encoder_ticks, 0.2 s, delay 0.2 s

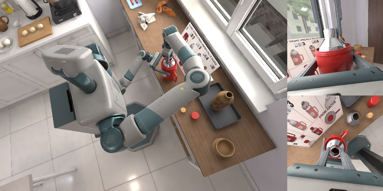R joints 96 -8 -99 85 -84 81 -39, 518 184 256, 0 0 -100, -77 -64 0, 44. L joints -3 -8 28 113 -98 81 -73, 533 164 167, 64 -77 0, -77 -64 0, 118. Torso joints 796. Base. Camera 268 -337 1174, -2 35 -94, 92 -35 -15
3135,1962,921,3012,1096,2965,1608,44,2015,1961,2368,3333,930,2969,1212,118,796,0,0,2048

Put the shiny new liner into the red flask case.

3133,1961,918,3013,1092,2964,1610,33,2015,1961,2368,3332,931,2969,1212,108,796,0,0,2048
